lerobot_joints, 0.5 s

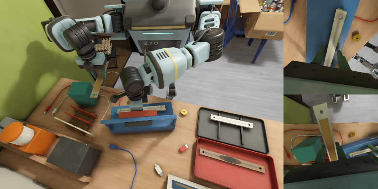R joints 142 53 -88 111 -71 102 -123, 456 -256 172, 0 0 -100, -5 100 0, 31. L joints 135 -4 -102 60 -71 86 -18, 567 -58 79, 0 0 -100, -98 -18 0, 42. Torso joints 344. Camera 841 56 624, -54 -17 -82, -14 98 -11
{"right_j1.pos": 142.3, "right_j2.pos": 53.3, "right_j3.pos": -88.2, "right_j4.pos": 111.4, "right_j5.pos": -71.4, "right_j6.pos": 102.2, "right_j7.pos": -122.6, "right_grip.pos": 28, "left_j1.pos": 135.4, "left_j2.pos": -3.9, "left_j3.pos": -101.9, "left_j4.pos": 60.1, "left_j5.pos": -71.5, "left_j6.pos": 86.0, "left_j7.pos": -18.1, "left_grip.pos": 38, "t1.pos": 343.6}

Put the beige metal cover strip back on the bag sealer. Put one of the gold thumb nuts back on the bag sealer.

{"right_j1.pos": 142.3, "right_j2.pos": 53.3, "right_j3.pos": -88.2, "right_j4.pos": 111.4, "right_j5.pos": -71.4, "right_j6.pos": 102.3, "right_j7.pos": -122.6, "right_grip.pos": 18, "left_j1.pos": 137.6, "left_j2.pos": -3.3, "left_j3.pos": -100.4, "left_j4.pos": 59.9, "left_j5.pos": -70.2, "left_j6.pos": 88.4, "left_j7.pos": -17.9, "left_grip.pos": 38, "t1.pos": 343.7}
